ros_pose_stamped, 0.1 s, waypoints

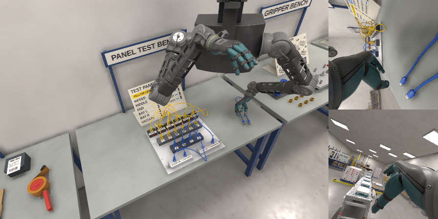R 439 59 738, 47 60 -65, 63 28 72, 96, tips 15 -12 123, 21 106 124, 4 106 125, -13 107 122. L -30 179 71, 76 19 -63, -25 97 0, 15, tips 15 -26 124, 15 -67 125, 7 -43 74, -10 -40 66. Base. Camera 1067 -33 1109, -70 -24 -68, -25 97 -9
right_pose: {position: {x: 0.4390, y: 0.0586, z: 0.7379}, orientation: {x: 0.432, y: 0.798, z: 0.414, w: 0.072}}
right_gripper: {position: 0.0960}
right_thumb: {thumb_x: 0.0150, thumb_y: -0.0120, thumb_z: 0.1231}
right_index: {index_x: 0.0211, index_y: 0.1057, index_z: 0.1242}
right_middle: {middle_x: 0.0040, middle_y: 0.1062, middle_z: 0.1253}
right_ring: {ring_x: -0.0125, ring_y: 0.1067, ring_z: 0.1216}
left_pose: {position: {x: -0.0298, y: 0.1792, z: 0.0708}, orientation: {x: -0.112, y: 0.895, z: 0.054, w: 0.429}}
left_gripper: {position: 0.0146}
left_thumb: {thumb_x: 0.0149, thumb_y: -0.0258, thumb_z: 0.1244}
left_index: {index_x: 0.0149, index_y: -0.0673, index_z: 0.1253}
left_middle: {middle_x: 0.0066, middle_y: -0.0433, middle_z: 0.0740}
left_ring: {ring_x: -0.0101, ring_y: -0.0398, ring_z: 0.0661}
base: {forward: 0.0000, left: 0.0000, turn_left: 0.000}

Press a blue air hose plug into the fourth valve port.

right_pose: {position: {x: 0.4390, y: 0.0586, z: 0.7377}, orientation: {x: 0.434, y: 0.799, z: 0.411, w: 0.071}}
left_pose: {position: {x: -0.0273, y: 0.2019, z: 0.0514}, orientation: {x: -0.106, y: 0.886, z: 0.056, w: 0.448}}
left_gripper: {position: 0.0144}
left_thumb: {thumb_x: 0.0152, thumb_y: -0.0250, thumb_z: 0.1242}
left_index: {index_x: 0.0148, index_y: -0.0670, index_z: 0.1252}
left_middle: {middle_x: 0.0066, middle_y: -0.0435, middle_z: 0.0743}
left_ring: {ring_x: -0.0102, ring_y: -0.0398, ring_z: 0.0660}
base: {forward: 0.0001, left: 0.0003, turn_left: 0.001}
